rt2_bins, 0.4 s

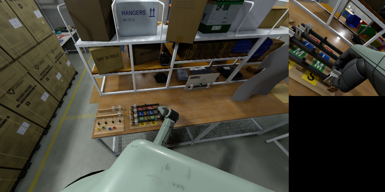R 91 -551 110, 3 -1 -100, 47 -88 3, 17, tips 20 36 148, 30 72 150, 8 73 149, -13 52 67. Base. Head -69 49. Camera 58 -73 911, 24 -61 -75, -93 -36 0

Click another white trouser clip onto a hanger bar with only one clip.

0 127 129 103 127 128 128 251 128 128 128 128 128 128 128 128 128 128 128 128 128 128 128 128 128
